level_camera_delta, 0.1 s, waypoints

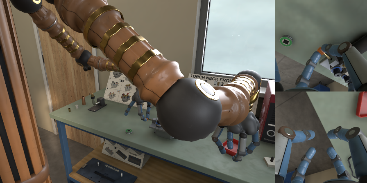R 365 477 601, 0 100 1, 98 0 -19, 50, tips 0 -35 179, 35 0 179, 0 35 179, -35 0 179. L 43 526 968, 12 99 -7, 49 0 87, 10, tips 0 15 178, 136 0 165, 1 -14 178, -137 0 165. Base. Camera 606, 0 35 94, 100 1 0

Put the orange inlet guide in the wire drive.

R500500500500500500501t500501500i500500500m501499500r501501500 L502500499500500500496t500499499i500500500m499502499r500500500 B500500500
